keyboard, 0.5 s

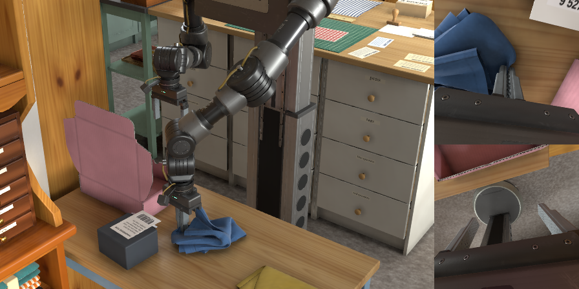R -151 941 1910, 0 100 0, -77 0 64, 110. L -99 1091 1540, 0 100 0, -71 0 71, 3. Base. Camera 1109, 0 47 88, 100 0 0

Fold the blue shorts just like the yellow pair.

L> d14 r48 s1 e3 x3
